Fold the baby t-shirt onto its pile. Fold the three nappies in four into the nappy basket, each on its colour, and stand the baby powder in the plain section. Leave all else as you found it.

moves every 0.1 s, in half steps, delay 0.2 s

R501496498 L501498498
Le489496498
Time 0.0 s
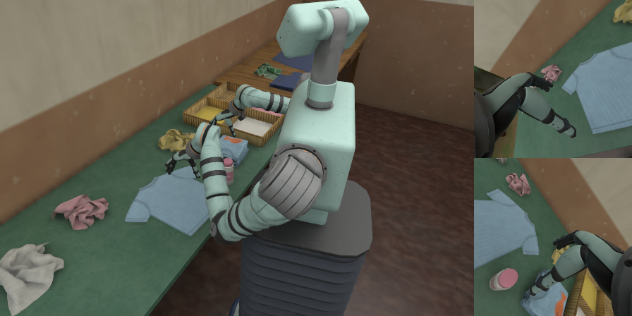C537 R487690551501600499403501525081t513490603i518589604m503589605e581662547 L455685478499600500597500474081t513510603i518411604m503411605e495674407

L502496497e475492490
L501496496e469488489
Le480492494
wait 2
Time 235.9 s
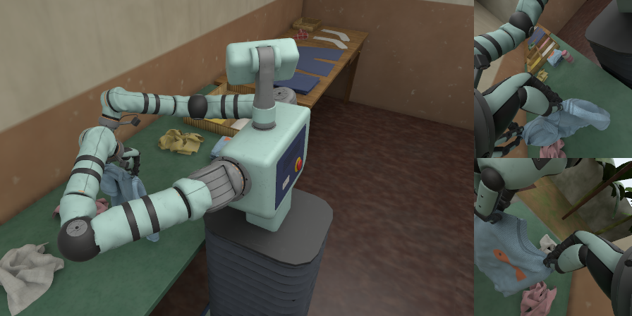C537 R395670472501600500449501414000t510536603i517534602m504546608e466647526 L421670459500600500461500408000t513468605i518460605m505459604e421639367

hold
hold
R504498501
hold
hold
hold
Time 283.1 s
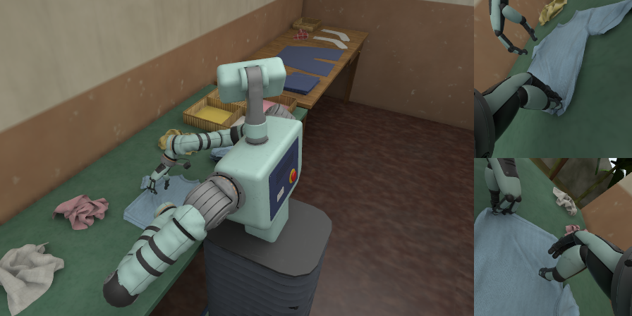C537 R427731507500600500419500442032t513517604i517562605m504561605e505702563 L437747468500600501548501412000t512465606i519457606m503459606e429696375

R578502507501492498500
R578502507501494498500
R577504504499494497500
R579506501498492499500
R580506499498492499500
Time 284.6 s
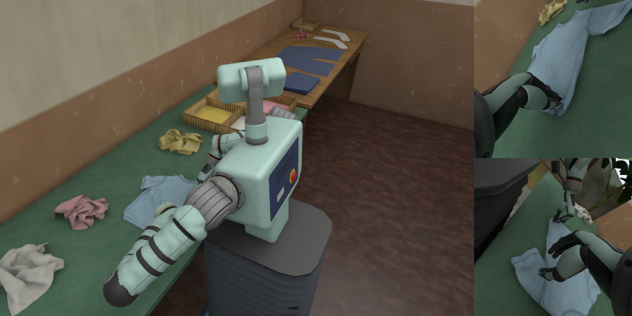C537 R471734510501600500427501431032t513517604i517562605m504561605e541701575 L437747468500600501548501412000t512464605i519457606m503459606e429697375

R511534495
R511536495501500498500
R509534497
R508526498500500500500
R506518499
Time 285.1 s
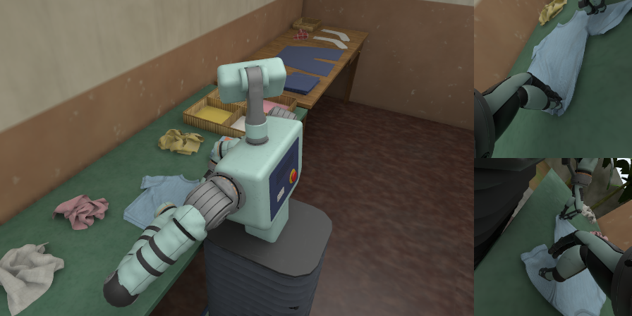C537 R473743510501600500427501431032t513517604i517562605m504561605e545704572 L437747468500600501548501412000t512464605i519457606m503459606e429697375

hold
R501500498
hold
hold
hold
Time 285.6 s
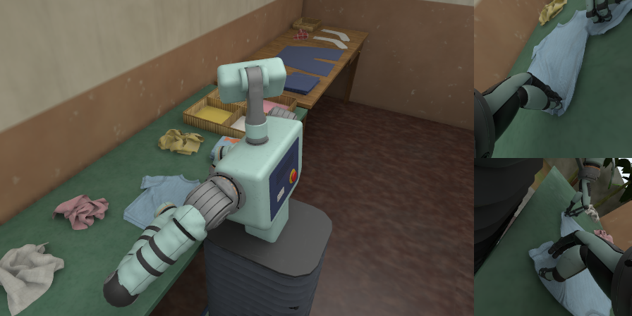C537 R474747510501600500427501431032t513517604i517562605m504561605e547705570 L437747468500600501548501412000t512464605i519457606m503459606e429697375

R503500499
hold
R501502498
R501502498
R501502498
R503502499
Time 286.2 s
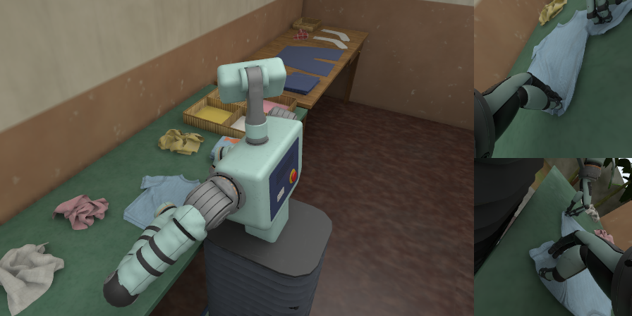C537 R474748510501600500427501431032t513517604i517562605m504561605e548705570 L437747468500600501548501412000t512464605i519457606m503459606e429697375

R503502499
R501502498
R501502498
hold
R502502501
Rm500501500
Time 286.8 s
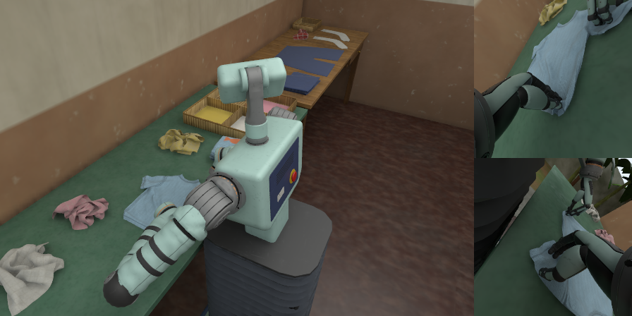C537 R474749510501600500427501431032t513517604i517561605m504561605e548706570 L437747468500600501548501412000t512464605i519457606m503459606e429697375

Rm500501501
Ri501500500
Rt500503500i500497500m500498501
Rt500505500i500495500m500495500
hold
R503502499t500504500i500495500m500495500
Rt500504500i500495500m500495500
Ri500495500
Rt500504500i500494500m500495500
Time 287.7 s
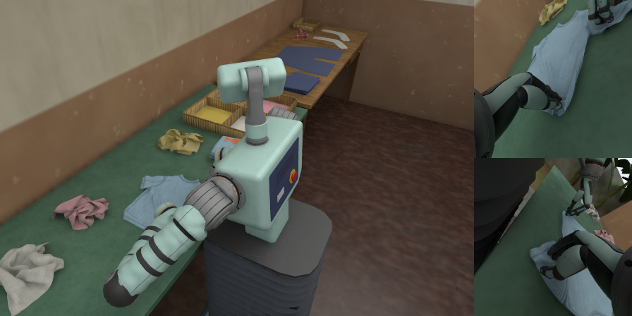C537 R474749510501600500428501431023t513521604i518557605m504556605e548706570 L437747468500600501548501412000t512464605i519457606m503459606e429697375

Rt500504500i500494500m500495500
Rt500504500i500494500
Rt500504500i500494500m500495500
Rt500504500i500494500m500495500
Rt500504500i500494500m500495500
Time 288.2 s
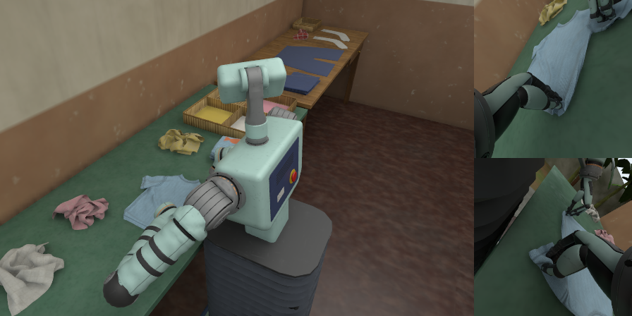C537 R474749509501600500428501431011t513526604i518550606m504550605e548706570 L437747468500600501548501412000t512464605i519457606m503459606e429697375

Rt500505500i500493499m500495500
Rt500505500i500493498m500495500
Rt500506500m500495500
Rt500503499i500497499m500499499
R502502501t500509498i499494498m500497499
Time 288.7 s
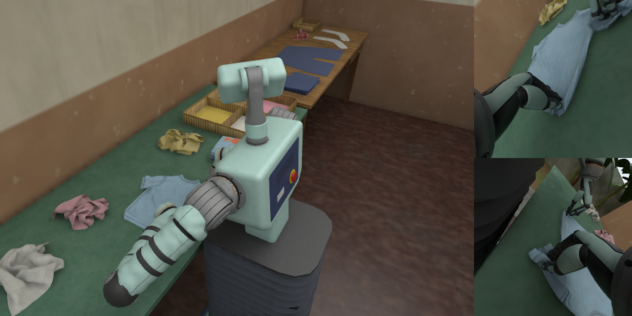C537 R474749509501600500427501431002t513529605i518543606m504544606e548706570 L437747468500600501548501412000t512464605i519457606m503459606e429697375

Rt501513496i499490497m500496498
Rt501514495m500495498
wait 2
R499492502498500496500t501521492i497486494m501493496 L499494502498498499500
R497484505497500493500t503530486i496480490m501490494 L496490502497498498500
R493474507496500492500t503532484i496478489m501489494 L495486504496498495500e483484510
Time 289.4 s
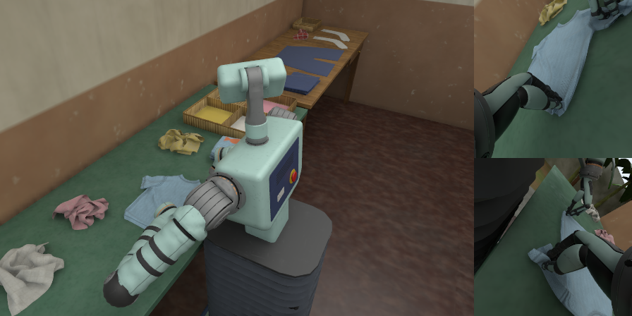C537 R474749510501600500428501431001t513529605i519542606m503543606e548706570 L437747468500600501548501412000t512464605i519457606m503459606e429697375

R489466505494498491500t504533484 L495482504496498492500
R488464507494498491500 L495482504496498492500
R488466507495500489500 L495482504496498492500
R491472506494500491500 L495484504496498495500
R494480505496500495500 L496488502498500496500
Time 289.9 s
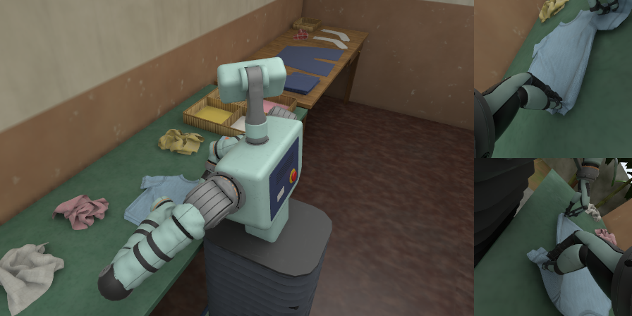C537 R471742511509600496428503430000t513529605i518541605m503542605e541701574 L436744469505600497550495414000t512464605i519457606m503459606e425693378

R499488502
hold
hold
hold
hold
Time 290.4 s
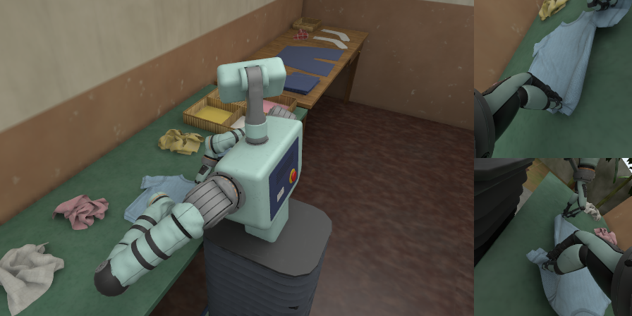C537 R470738512513599493428505430000t513529605i518541605m503542605e538698577 L435742470508600495550492414000t512464605i519457606m503459606e423691379

hold
R500498500
hold
R501498498
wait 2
R493488503498498496500 L497494501497500498500
R485478507497498493500 L493488503496498495500
